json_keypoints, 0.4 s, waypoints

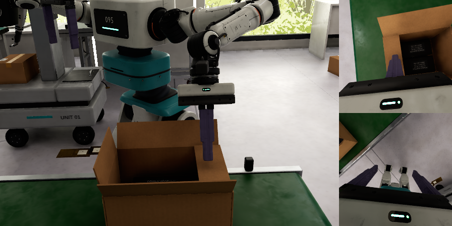R 369 49 1118, 0 0 -100, 0 -100 0, 128. L 359 634 921, 29 29 -91, 71 -71 0, 0. Camera 899 1064 1329, -64 -66 -40, -70 71 -4
{"right": {"points": [369.4, 49.0, 1237.9, 369.4, 123.0, 1117.9, 369.3, -25.0, 1117.9]}, "left": {"points": [324.1, 599.6, 1030.7, 365.8, 627.3, 921.2, 351.7, 641.5, 921.3]}}

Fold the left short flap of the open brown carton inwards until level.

{"right": {"points": [369.3, 48.8, 1238.0, 369.3, 122.9, 1118.1, 369.3, -25.1, 1118.0]}, "left": {"points": [376.0, 548.1, 1074.1, 417.7, 575.8, 964.6, 403.5, 590.1, 964.6]}}
